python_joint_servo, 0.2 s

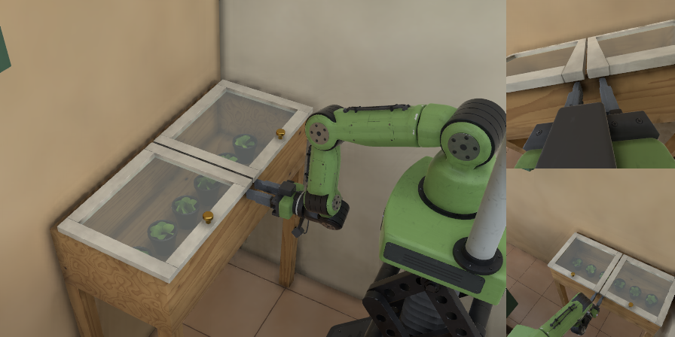R joints 7 105 11 92 39 -104 27, 503 -23 782, 100 0 -9, 0 -100 0, 34. Torso joints 289. Camera -37 1013 1838, 36 -68 -64, -88 -48 2
arm.servo_j([0.123, 1.836, 0.192, 1.613, 0.680, -1.819, 0.464])
arm.gripper.move(0.034)
torso.move(0.289)

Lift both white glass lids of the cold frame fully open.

arm.servo_j([0.130, 1.823, 0.199, 1.630, 0.680, -1.824, 0.459])
